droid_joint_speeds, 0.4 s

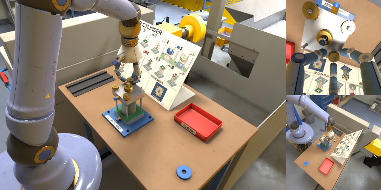R joints -1 15 13 104 -4 61 -60, 472 91 166, 0 0 -100, 24 97 0, 35, tips 0 -25 146, 22 13 146, -22 13 147. Torso joints 514. Base. Camera 1 -407 646, 57 52 -64, 69 -72 3

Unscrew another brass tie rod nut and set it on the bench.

[-0.02, 0.00, -0.03, -0.01, 0.01, 0.00, 0.20, 0.78, 0.000, 0.004, 0.000, -0.006, -0.002, 0.000, 0.008, -0.005, -0.003, 0.000, 0.000, 0.000, 0.000]
